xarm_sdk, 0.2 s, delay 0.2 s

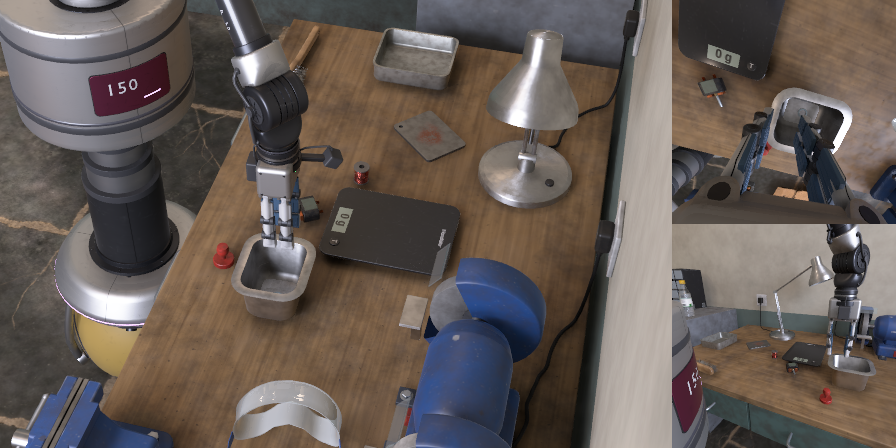R 564 80 126, 0 0 -100, 77 -64 0, 39. Camera 1674 -479 1389, -60 36 -71, 51 86 0
arm.set_servo_cartesian([564.2, 79.5, 126.4, 179.9, -0.3, 49.9])
arm.set_gripper_position(274)

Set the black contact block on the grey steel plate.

arm.set_servo_cartesian([488.5, 149.9, 128.7, 180.0, -0.1, 64.5])
arm.set_gripper_position(395)
